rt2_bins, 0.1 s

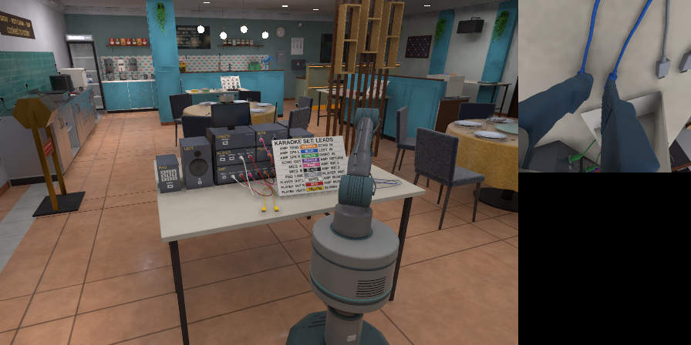R 585 -291 847, -15 30 -94, -89 37 26, 18. Base. Camera -1010 593 1511, 92 -18 -36, -19 -98 -1

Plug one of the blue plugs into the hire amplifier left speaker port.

0 126 130 128 133 134 125 204 128 128 128
